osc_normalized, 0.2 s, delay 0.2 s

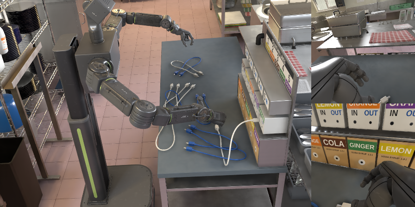R 614 -173 93, 3 63 -77, 100 -8 -3, 16, tips 13 19 104, 13 59 105, 5 37 62, -8 34 55, -18 33 50. L 512 486 201, 25 -44 -87, -87 -49 0, 27, tips 13 -19 105, 20 -59 105, 5 -59 105, -8 -34 56, -18 -33 50. Base. Camera 427 -1631 1178, -6 83 -55, 100 2 -9

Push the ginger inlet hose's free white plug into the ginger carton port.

[0.001, 0.012, -0.046, -0.020, -0.001, 0.050, 0.57, 0.000, 0.000, 0.000, 0.000, 0.000, 0.000, 0.000, 0.000, 0.000, 0.000, 0.000, 0.000, 0.000, 0.000, 0.000, 0.000, 0.000, 0.000, 0.000, 0.000, 0.000, 0.33, 0.000, 0.000, 0.000, 0.000, 0.000, 0.000, 0.000, 0.000, 0.000, 0.000, 0.000, 0.000, 0.000, 0.000, 0.000, 0.000, 0.000, 0.000]
